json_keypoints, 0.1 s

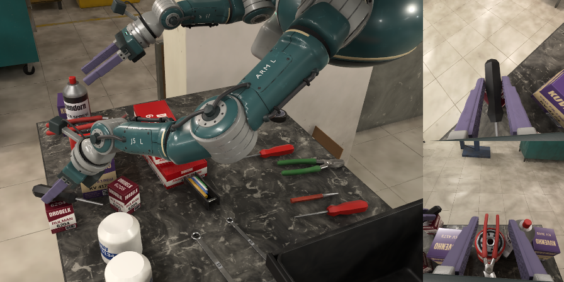R 537 137 241, 65 53 -55, 64 -77 0, 48. L 486 370 91, 67 6 -74, 10 -100 0, 27. Camera -33 851 669, 28 -77 -57, -93 -36 2
{"right": {"points": [459.1, 73.2, 306.6, 515.1, 163.2, 241.1, 558.2, 111.0, 241.1]}, "left": {"points": [406.2, 362.0, 179.6, 488.6, 346.3, 90.7, 484.0, 392.9, 90.5]}}

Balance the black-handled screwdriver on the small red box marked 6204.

{"right": {"points": [459.2, 73.3, 306.8, 515.2, 163.5, 241.3, 558.2, 111.3, 241.3]}, "left": {"points": [405.3, 361.9, 173.7, 486.3, 359.7, 84.6, 484.3, 379.6, 84.6]}}
